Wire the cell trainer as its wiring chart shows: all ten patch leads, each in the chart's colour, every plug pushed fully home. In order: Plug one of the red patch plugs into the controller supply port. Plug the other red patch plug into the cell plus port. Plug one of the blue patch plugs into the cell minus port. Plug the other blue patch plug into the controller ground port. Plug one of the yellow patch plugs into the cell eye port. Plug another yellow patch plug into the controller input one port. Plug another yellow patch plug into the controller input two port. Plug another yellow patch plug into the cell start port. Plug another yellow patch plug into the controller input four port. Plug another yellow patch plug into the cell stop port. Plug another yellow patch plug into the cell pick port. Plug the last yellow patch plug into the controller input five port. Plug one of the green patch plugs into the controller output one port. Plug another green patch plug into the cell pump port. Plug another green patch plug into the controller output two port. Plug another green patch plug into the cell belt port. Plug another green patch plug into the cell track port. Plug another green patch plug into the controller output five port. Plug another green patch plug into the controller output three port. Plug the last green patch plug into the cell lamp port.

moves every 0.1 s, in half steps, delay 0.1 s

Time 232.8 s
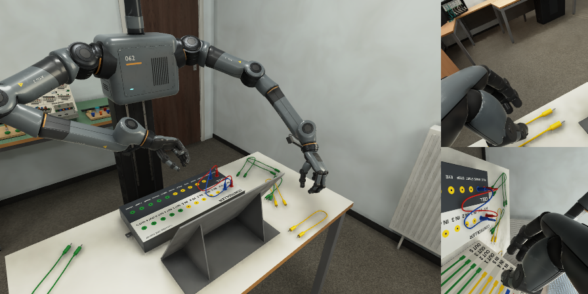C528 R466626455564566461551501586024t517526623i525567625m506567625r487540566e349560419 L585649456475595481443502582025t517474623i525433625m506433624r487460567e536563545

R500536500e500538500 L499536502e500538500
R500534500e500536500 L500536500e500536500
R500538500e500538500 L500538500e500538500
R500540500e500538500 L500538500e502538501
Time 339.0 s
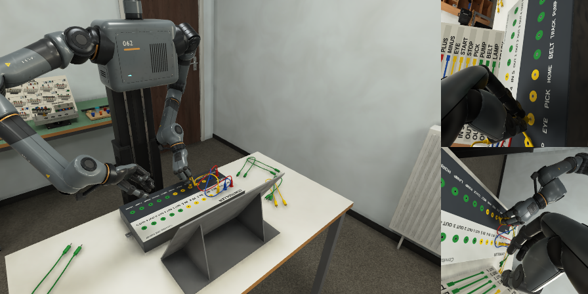C528 R441634427575566499501501600024t517526624i525567625m506567624r487541566e343547423 L466667490544590501504497600001t518467624i524453624m506448626r486457557e443589593

Lt502472489i499508496m500517490
Lt501475491i500504498m500516491r500500499
Lt501475490m500517490r500499499
L502504501t502473489i500504498m500518489
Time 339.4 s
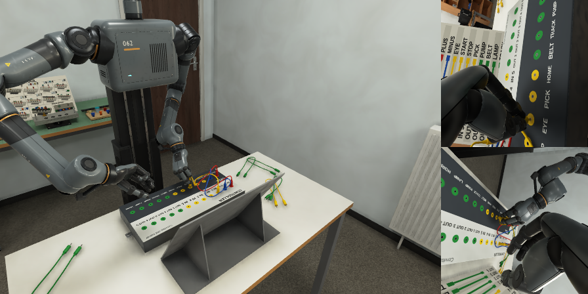C528 R441634427575566499501501600024t517526624i525567625m506567624r487541566e343547423 L466667490544590501504497600000t518466624i523455623m506447626r487458557e443589593

L502506501t501474489i500506497
L502508501
L503508499
L502508501
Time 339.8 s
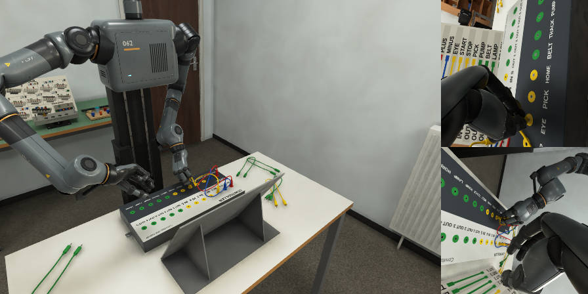C528 R441634427575566499501501600024t517526624i525567625m506567624r487541566e343547423 L465668490544590501504497600000t518465623i523454623m506447626r486457556e443590593

L502510501
L502512501
L503512502
L503514502
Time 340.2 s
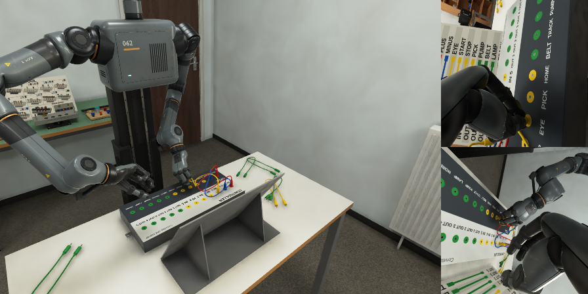C528 R441634427575566499501501600024t517526624i525567625m506567624r487541566e343547423 L465669490544590501504497600000t518464623i523454623m506447626r486457556e443590592

L503516502
L502516501
L502514501
hold
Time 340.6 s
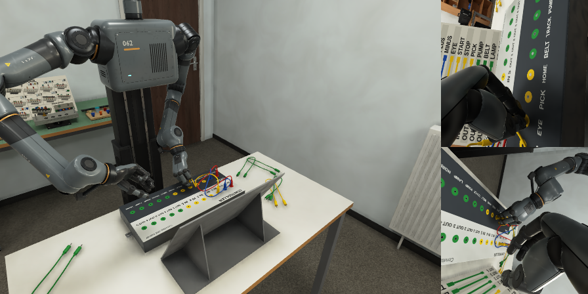C528 R441634427575566499501501600024t517526624i525567625m506567624r487541566e343547423 L465670489544590501504497600000t518464623i523454623m506447626r486457556e443590592

hold
Lt500476490
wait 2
L502510504
L502508504
L503504502
L503502502
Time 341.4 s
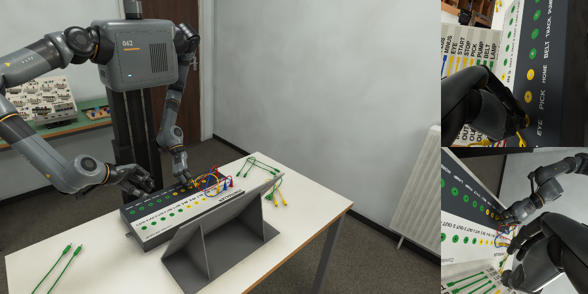C528 R441634427575566499501501600024t517526624i525567625m506567624r487541566e343547423 L465670489544590501504497600000t518464623i523454623m506447626r486457556e443590592

L502500504
Lt499482493i500505498m500515491
L502500501t500494498i500502499m500506497
Lt500501500i500500499m500500499
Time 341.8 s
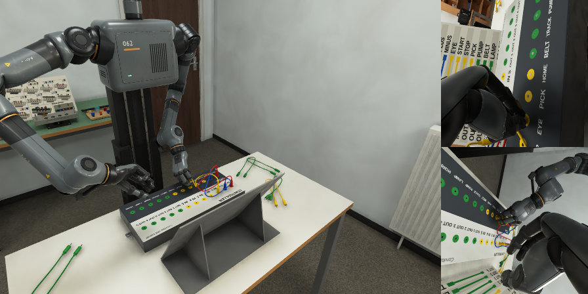C528 R441634426575566499501501600024t517526624i525567625m506567624r487541566e343547423 L465670490544590501504497600000t518464623i523453623m506446626r486457556e443590592

Lt500502500i500499500m500499500
Lt500502500i500498500m500499500
Lt499502500i500498500m500499500
Lt499506500i501491500m500494499r500501502
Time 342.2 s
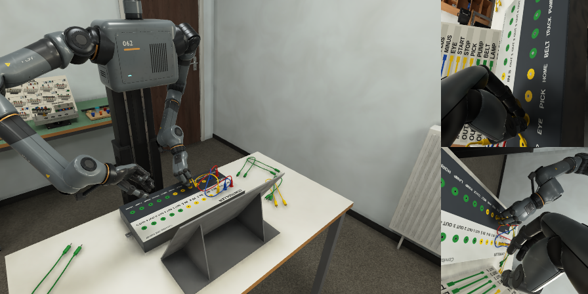C528 R441634426575566499501501600024t517526624i525567625m506567624r487541566e343547423 L466670490544590501504497600002t519467623i524452623m506443627r486457556e443590592

Lt499511500i502482501m500486498r500501505
Lt499509500i502480501m500488498r500502506
Lt499504500i501489501m500494499r500502506
Lt499498500m500500499r500501505
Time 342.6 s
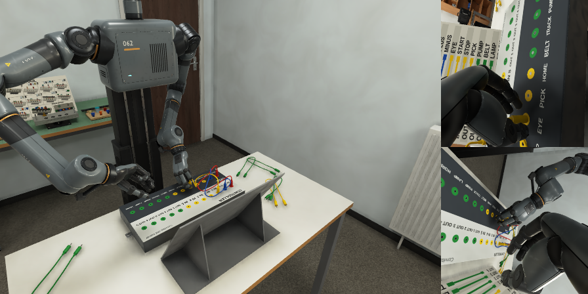C528 R441634427575566499501501600024t517526624i525567625m506567624r487541566e343547423 L466670490544590501504497600027t517476623i525433624m506431625r487459562e443590592

Lm500502500
Lt500498500r500500502
hold
Lr500500501
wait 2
Rt500499500i500502500m500499500
Rt500491502i501511502m500492496
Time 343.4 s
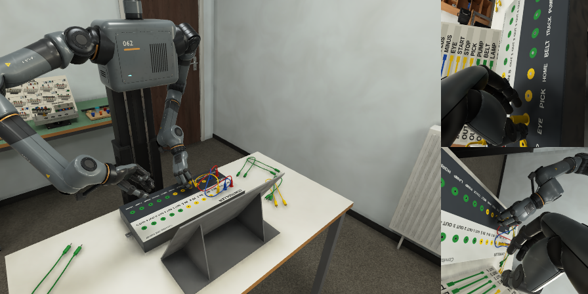C528 R441634427575566499501501600024t517526624i525567625m506567624r487541566e343547423 L466670490544590501504497600024t517474623i525433624m506433625r487460567e443590592

Rt499477502i502525502m500479478
Rt500468499i503529500m500478462
Rt500470496i502526496m500487460
Rm500496477
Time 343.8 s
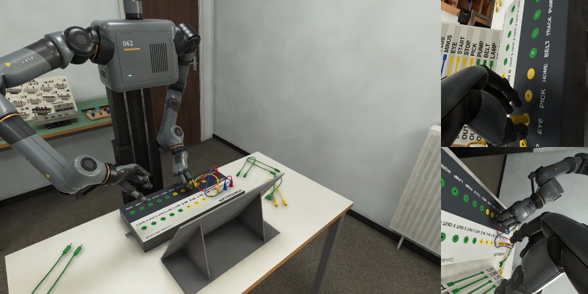C528 R441634427575566499501501600053t516500625i528595627m506544594r487541566e343547423 L466670490544590501504497600024t517474623i525433624m506433625r487460567e443590592

Rm500499491
Rm500500495
hold
hold
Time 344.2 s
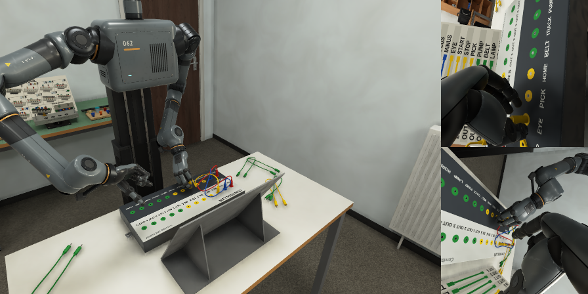C528 R441634427575566499501501600068t516487622i529601625m506543576r487541566e343547423 L466670490544590501504497600024t517474623i525433624m506433625r487460567e443590592

hold
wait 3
R493502493500508500500t500504502i500501500 L490494501
R484504483501518498500t500509502i500499500 L480484502
R477504476502526497500i500497500 L471474501
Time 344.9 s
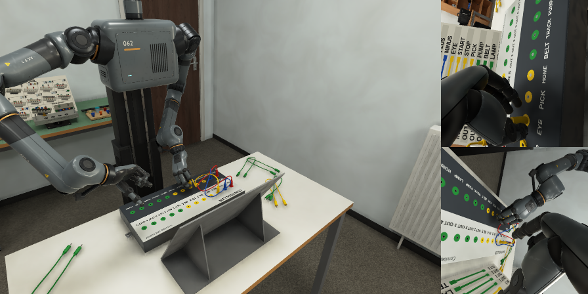C528 R440634425575566496505500600068t516488622i529601625m506544575r487541566e342547423 L464669490544590501504497600024t517474623i525433624m506433625r487460567e443590592

R473504472502532497500t500505501i499496500 L467466501
R472504469502534497500t501507501i500496500 L468460502
R475504468502534497500t500508500i499494500 L473456502
R478506468502534497500i499490496 L478456501
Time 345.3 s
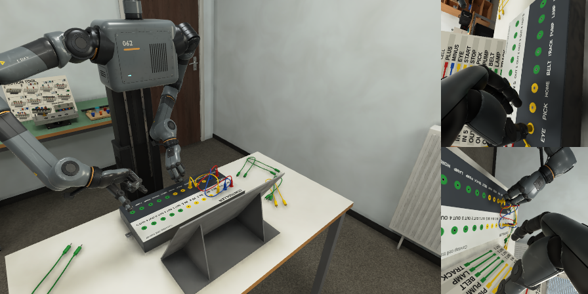C528 R434635418573565480528498596056t517497624i528596625m506544575r487541566e335546428 L458661490544590501504497600024t517474623i525433624m506433625r487460567e439587594

R478506468502534497500i499490492 L481456500
R479506469504534498500t500502496i500494494 L486452501
R480506467504534498500t500507490i500496493 L490450501500502500500
R483506466503534499500t501511484i500496493 L496452502499510494500
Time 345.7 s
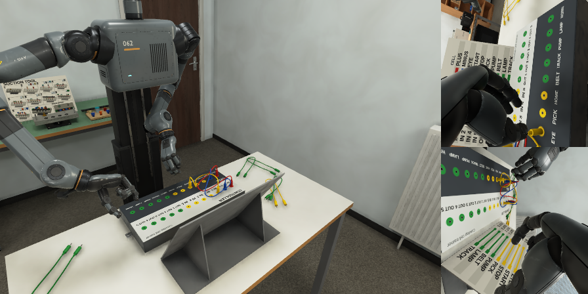C528 R430636412568564465549495587044t517504623i527584619m506544575r487541566e330546433 L454652490544590501504497600024t517474623i525433624m506433625r487460567e435584597

R485504467504534500500t500510487i499494492 L505454503496518491500
R489504465507532500500t500508492i500496494e486508519 L514458499495522490500
R490504463509532501500t500504498i500494497 L521460496493522489500
R493504463509532501500t500506499i499490499 L525462497494522487500
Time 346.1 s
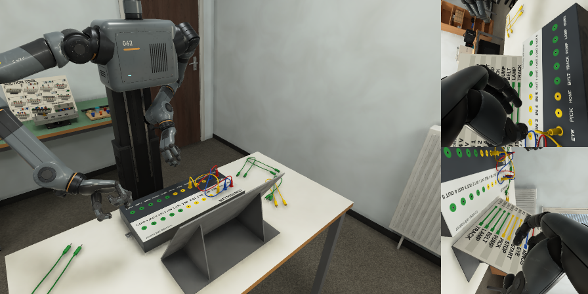C528 R426637402557566451571491570026t517518608i527577609m506544575r487541566e326548438 L456641490549587492518499598024t517474623i525433624m506433625r487460567e439582601

R491504464509534501500i500495500 L528464496496522488500
R491504461509534501500t500503500i500495500 L532464494495522490500
R494502461507534500500 L535466493493522489500
R496502460507532500500t500501500 L537468493494522487500
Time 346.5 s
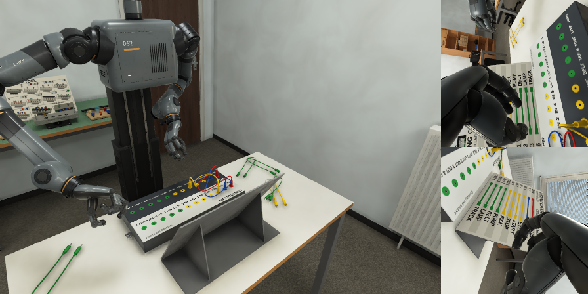C528 R423638394543571444586487549018t517522607i526570609m506544575r487541566e324552442 L462633489554582479534501594024t517474623i525433624m506433625r487460567e449582605

R496502460509532501500t500502500i500499500 L539470494496522488500
R497504458513532501500t500499500i500498500 L539472491495524490500
R499504460516530501500t500504499i499494498m500500498r500500498 L539474486495522490500
R501502456516530501500t500501500i500499500m500501500r500499500 L537474485495522490500
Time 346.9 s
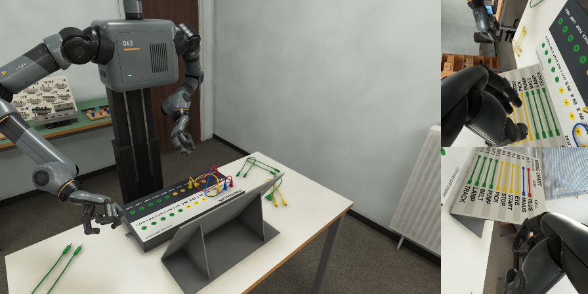C528 R422639385529576442595484526016t517523607i526567609m506544575r487541566e324560447 L471626487556576466550501587024t517474623i525433624m506433625r487460567e465581608

R502504454518530502500i500502500m500500501r500500501 L530474486495522490500
R504502455518528502500m500500501 L526474485495522490500
R504500451518528502500 L523474486495524490500
R507502450518530502500 L519474484497526493500
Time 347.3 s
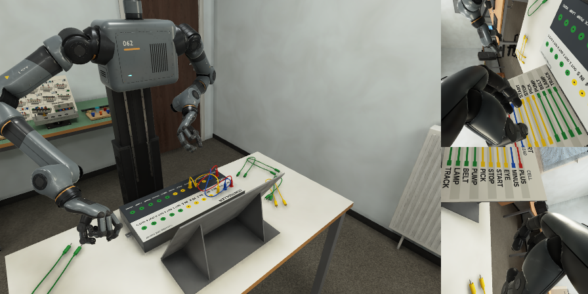C528 R422640375516584448598483502015t517525607i526568609m506544575r487540567e327564446 L478620483555569454564500577024t517474623i525433624m506433625r487460567e481579607

R510502452518530502500 L518476483499526497500
R512502453518528502500 L519476481500526500500
R512502453519526500500 L518476478500526500500
R513502452522524499500e538508469 L515478479500526500500
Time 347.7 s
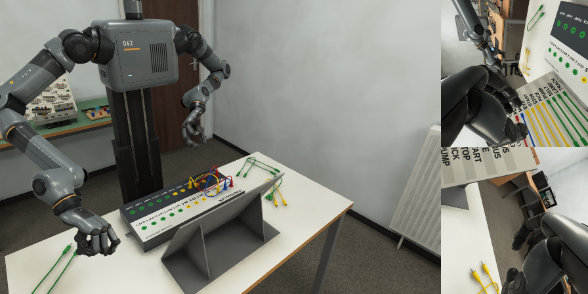C528 R424641365505591458597485479015t517525608i526568609m506544575r487541567e334569443 L482615479547568443578499563024t517474623i525433624m506433625r487460567e500572603

R514502450524522499500 L514478478499526502500
R514502450526522500500 L514476478499526502500e580432458
R514500447526522500500 L512476477500526500500
R516502447524522499500 L513478475500526500500
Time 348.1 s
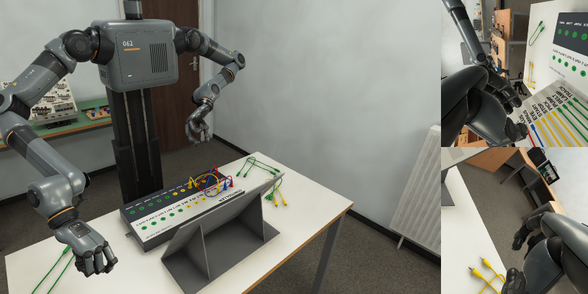C528 R427642354500597476591490460015t517524608i526568609m506544575r487541567e343569434 L485610474535567435589499546024t517474623i525433624m506433625r487460567e518560595

R516502447524522499500 L511480474502526501500
R515500453522520499500 L506484475502524501500
R515500460517516499500 L504486479500520500500
R512502470514512499500 L502488485500516500500
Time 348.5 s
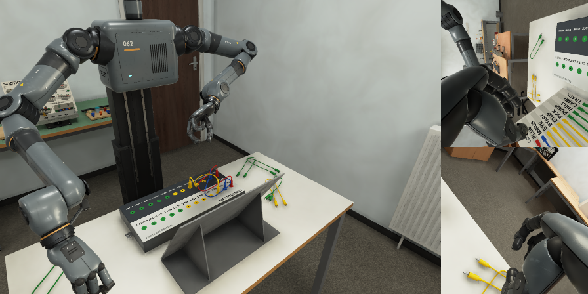C528 R430643344498600493584498445015t517524608i526568609m506544575r487541567e355568426 L486606468522568430596499529024t517474623i525433624m506433625r487460567e530546584

R508498479509508501500 L502492489500510500500
R504498490504506500500 L499496494
hold
hold
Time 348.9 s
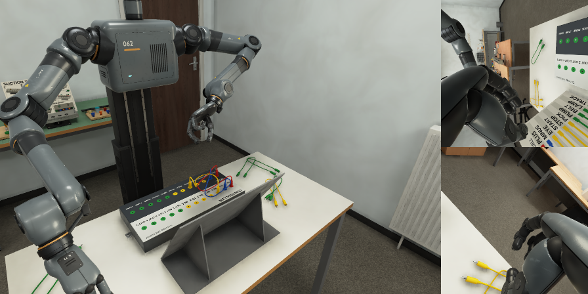C528 R432643340498600500580501441015t517525608i526568609m506544575r487541567e363568423 L487605465518568429597499524024t517474623i525433624m506433625r487460567e533539579

hold
L500500500
R500506500 L501506498
R500520500e500518500 L500518500e502512497
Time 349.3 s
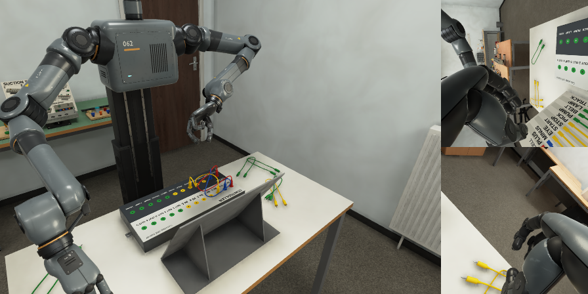C528 R432643340498600500580501441015t517525608i526568609m506544575r487541567e363568423 L487605466518568428597499524024t517474623i525433624m506433625r487460567e533539579

R500534500e499536502 L500532500e501528498
R500544500e500544500 L502544501e500542500
R500550500e504546500 L500552500e500550500
R500552500e504546500 L500552500e498550499
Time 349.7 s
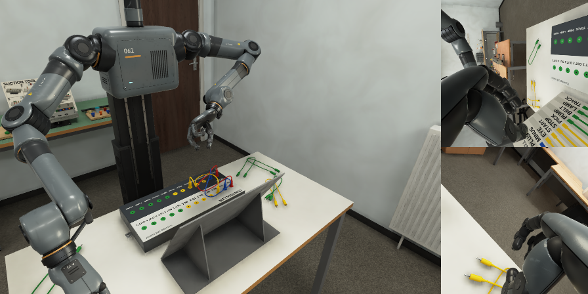C528 R432651340498600500580501441015t517525608i526568609m506544575r487541567e363575423 L487613466518568429597499524024t517474623i525433624m506433625r487460567e534545579

R500544500e500544500 L500544500e500544500
R500542500e500544500 L500544500e500544500
R500542500e500542500 L500542500e500544500
R500540500e500542500 L500540500e500540500
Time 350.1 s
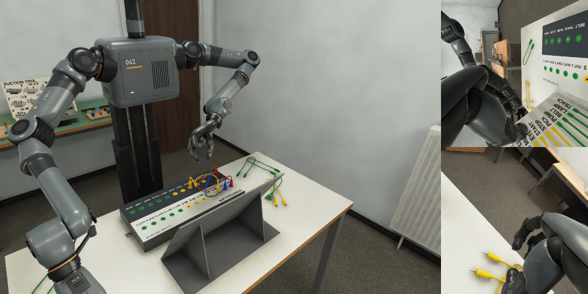C528 R432661340498600500580501441015t517524608i526568609m506544575r487541567e364585423 L487623465518568429597499524024t517474623i525433624m506433625r487460567e533556579

R500542500e500542500 L499542502e500542500
R500542500e500542500 L500542500e500542500
R500542500e500542500 L500542500e500542500
R500540500e499542502 L500542500e500542500
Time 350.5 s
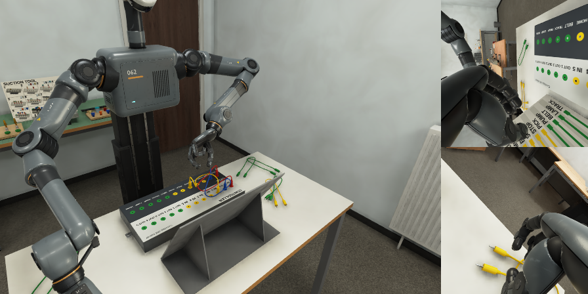C528 R432670340498600500580501441015t517524608i526568609m506544575r487541567e364594423 L487631466518568429597499524024t517474623i525433624m506433625r487460567e533565579

R500538500e497540501 L500538500e500540500
R500530500e493538500 L499528502e502532501
R500516500 L499516502
hold
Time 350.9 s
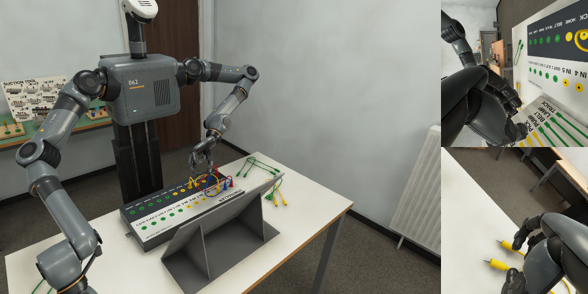C528 R432678340498600500580501441015t517525608i526568609m506544575r487541567e364603423 L487640466518568428597499523024t517474623i525433624m506433625r487460567e533573579

L500500500
hold
hold
R502506501500498500500t500502500i500498500
